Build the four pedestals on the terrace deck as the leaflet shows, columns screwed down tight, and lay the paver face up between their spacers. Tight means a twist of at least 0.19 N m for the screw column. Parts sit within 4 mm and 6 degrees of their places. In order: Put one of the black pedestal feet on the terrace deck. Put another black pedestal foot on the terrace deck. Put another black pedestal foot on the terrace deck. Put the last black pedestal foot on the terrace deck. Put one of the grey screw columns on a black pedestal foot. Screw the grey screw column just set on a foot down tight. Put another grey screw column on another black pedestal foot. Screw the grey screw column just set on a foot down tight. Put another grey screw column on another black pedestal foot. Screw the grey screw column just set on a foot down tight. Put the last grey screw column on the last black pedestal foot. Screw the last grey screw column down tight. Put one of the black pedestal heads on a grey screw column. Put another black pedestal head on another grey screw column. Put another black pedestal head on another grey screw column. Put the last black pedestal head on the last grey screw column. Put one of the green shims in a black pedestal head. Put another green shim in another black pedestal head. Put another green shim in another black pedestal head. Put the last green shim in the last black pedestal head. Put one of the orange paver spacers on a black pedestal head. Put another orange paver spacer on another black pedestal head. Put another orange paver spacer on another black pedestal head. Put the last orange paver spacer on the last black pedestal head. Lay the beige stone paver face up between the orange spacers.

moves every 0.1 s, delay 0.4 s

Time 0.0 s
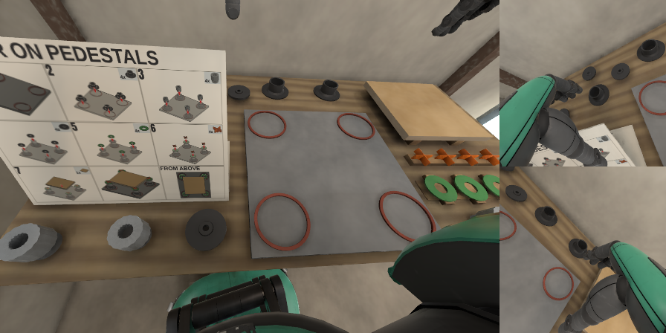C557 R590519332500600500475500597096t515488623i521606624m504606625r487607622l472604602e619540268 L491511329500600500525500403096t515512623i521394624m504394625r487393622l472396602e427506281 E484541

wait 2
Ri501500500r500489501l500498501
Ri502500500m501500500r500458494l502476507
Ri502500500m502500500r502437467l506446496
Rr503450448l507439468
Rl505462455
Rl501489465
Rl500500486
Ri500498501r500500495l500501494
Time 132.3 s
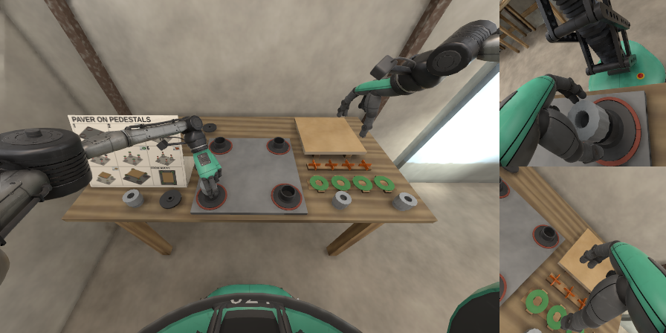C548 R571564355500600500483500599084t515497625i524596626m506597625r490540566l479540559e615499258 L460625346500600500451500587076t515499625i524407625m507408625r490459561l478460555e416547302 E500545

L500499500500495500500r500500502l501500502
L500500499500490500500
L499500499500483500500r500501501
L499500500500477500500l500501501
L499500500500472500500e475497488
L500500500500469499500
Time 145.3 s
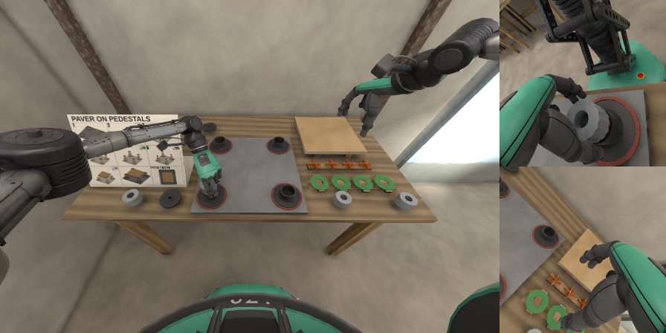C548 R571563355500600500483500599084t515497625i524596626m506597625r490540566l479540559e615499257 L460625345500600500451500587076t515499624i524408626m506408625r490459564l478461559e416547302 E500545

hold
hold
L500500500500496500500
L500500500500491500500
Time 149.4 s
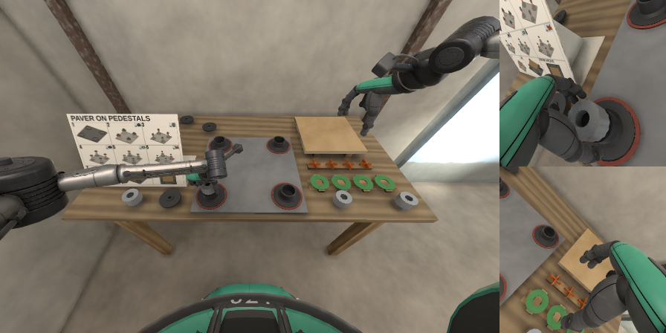C548 R571563355500600500483500599084t515497625i524596626m506597625r490540566l479540559e615499257 L460624345500600500578500437076t515499624i524408626m506408625r490460566l479461560e405554293 E500545

Lt500497500i500502500m500503500
Lt500495500i500504500m500505500
Li500504500m500505500
Lt500495500i500505500m500505500
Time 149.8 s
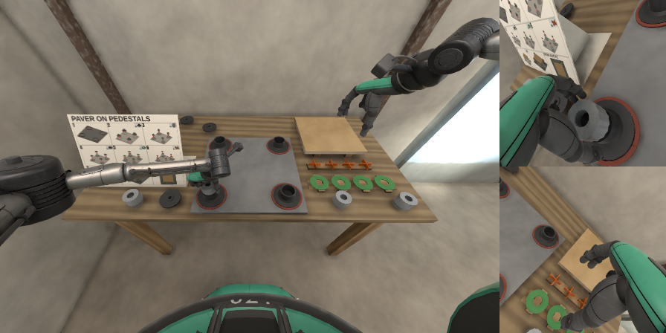C548 R571563355500600500483500599084t515497625i524596626m506597625r490540566l479540559e615499257 L460625346500600500581500442076t515499624i524408626m506408625r490460566l479461560e407555294 E500545

Lt500495500i500505500m500505500
Li500505500m500505500
Lt500496500i500505500m500505500
Lt500496500i500505500m500505500
Lt500496500i500505500m500499500
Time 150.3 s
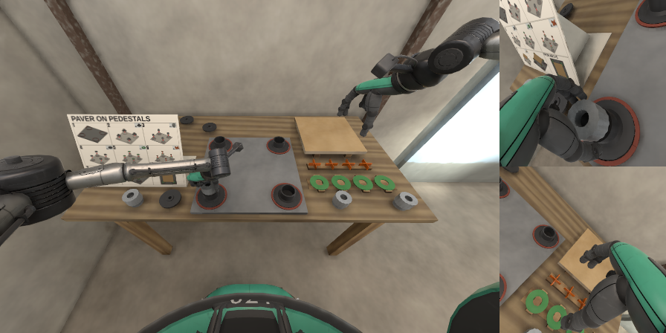C548 R571563355500600500483500599084t515497625i524596626m506597625r490540566l479540559e615499257 L460625346500600500581500442066t515494624i524412625m506414625r490460566l479461560e407554294 E500545

Lt500496500i500505500m500498500
Lt500495500i500502500m500503500
Lt501483498i499508499m500510499r500500498l500500498
Lt502471494i499514497m500515496r500500497
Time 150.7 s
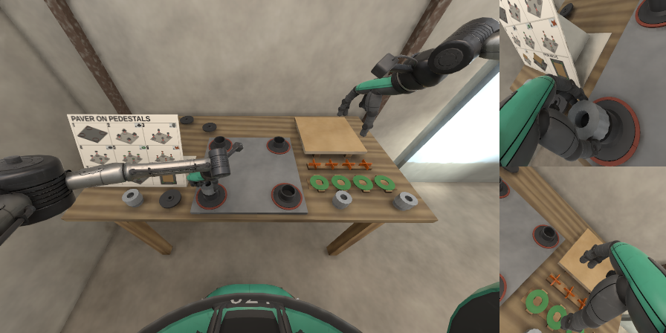C548 R571563355500600500483500599084t515497625i524596626m506597625r490540566l479540559e615499257 L460625346500600500581500442054t515489624i524419626m506419625r490460566l479461560e407554294 E500545

Lt502467492i498517497m500516496l501500497
Lt502466492i498518497m500517496r500500497
L500499499500501500500m500517496r500500497l501499497
L500500500500503500500
L500501500500506500500r500500497l500500498
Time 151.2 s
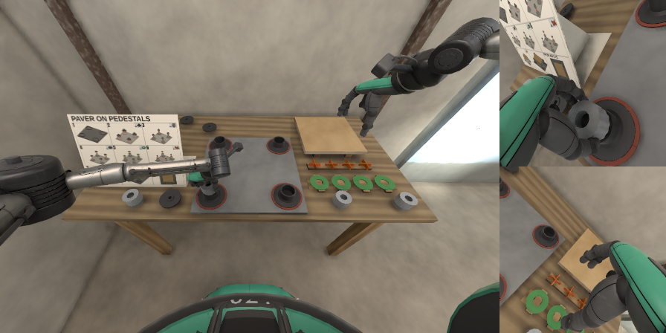C548 R571563355500600500483500599084t515497625i524596626m506597625r490540566l479540559e615499257 L460625346500600500581500442051t515487624i524421625m506420625r490460564l479461558e407554294 E500545

L500502500500510500500l500500498
L500502499500513500500r500499497l500500498
L500502499500516500500
L500502499500518500500r500499498l500499498
